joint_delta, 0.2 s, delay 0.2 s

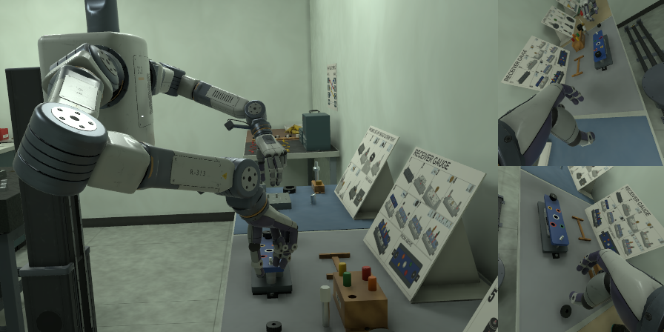R joints 29 73 -60 125 60 -38 0, 399 -230 111, 0 0 -100, 64 77 0, 44, tips 15 17 125, 24 76 125, 7 77 126, -10 40 66, -22 39 59. L joints 77 89 -101 107 119 -46 -67, 410 387 163, 0 0 -100, -43 90 0, 68, tips 15 -5 124, 23 -88 125, 6 -88 125, -10 -40 65, -22 -39 59. Torso joints 840. Base. Camera 394 -1227 475, -3 99 -16, 100 2 -5

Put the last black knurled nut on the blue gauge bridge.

R480520462366761583127499t500501500i500500500m500500500r500500500l500500500 L500500500500500500500499t500500500i500500500m500500500r500500500l500500499 B500500500
